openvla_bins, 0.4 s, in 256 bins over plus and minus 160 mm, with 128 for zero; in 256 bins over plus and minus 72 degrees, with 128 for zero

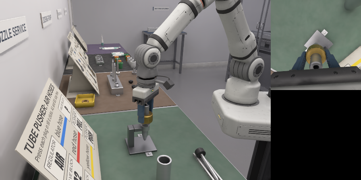R 37 96 786, -1 93 37, -52 31 -79, 52. Base. Camera 508, 0 -93 -37

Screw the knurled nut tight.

128 128 128 127 206 159 107 128 128 128
